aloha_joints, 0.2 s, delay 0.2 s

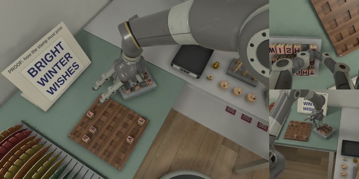R joints -1 43 3 92 -11 52 -98, 658 58 64, 0 8 -100, 8 99 8, 0, tips 0 -11 175, 30 120 161, 0 7 178, -30 121 160. Torso joints 756. Camera 310 263 749, 40 -28 -87, -51 -86 5
[-0.020, 0.747, 0.057, 1.608, -0.189, 0.909, -1.703, 0.00, 0.000, -0.011, 0.175, 0.030, 0.120, 0.161, 0.000, 0.007, 0.178, -0.030, 0.121, 0.160, 0.756]

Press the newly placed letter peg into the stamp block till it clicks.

[-0.020, 0.763, 0.058, 1.608, -0.185, 0.891, -1.696, 0.00, 0.000, 0.012, 0.164, 0.030, 0.109, 0.170, 0.000, -0.028, 0.157, -0.030, 0.109, 0.170, 0.755]
